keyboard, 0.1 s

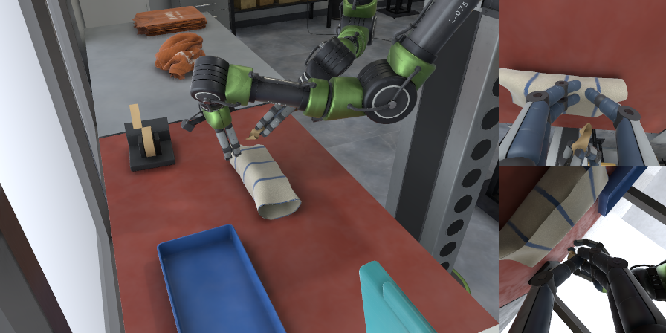R 16 499 875, -72 42 -54, 13 -69 -71, 0, tips 0 -6 146, 12 1 147, -12 2 147. L -69 541 844, 20 98 7, -35 0 94, 6, tips 0 12 145, 12 -11 146, -12 -11 146. Base. Camera 635, -2 57 82, 100 4 0

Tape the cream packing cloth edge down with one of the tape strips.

R> d1 f1 L> d2 s1 q2 thumb 0 2 0 index 0 -2 -1 middle 0 -2 -1
